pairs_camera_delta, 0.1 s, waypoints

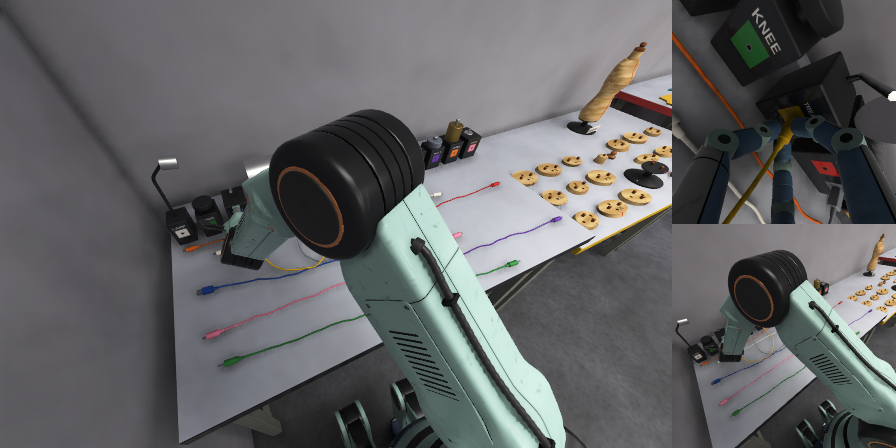R -264 -5 736, -35 -21 91, 68 -73 9, 10, tips 0 -12 147, 14 8 147, -10 4 147. Base. Camera 593, 0 -67 -75

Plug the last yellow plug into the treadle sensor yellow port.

position x=-1 y=+1 z=+1 rotation rx=-0.3 ry=+0.0 rz=-0.1 grip=-10 thumb thumb_x=+0 thumb_y=+16 thumb_z=-7 index index_x=-6 index_y=-2 index_z=-2 middle middle_x=+15 middle_y=-7 middle_z=-9 | base forward=-1 left=+0 turn_left=+0.0
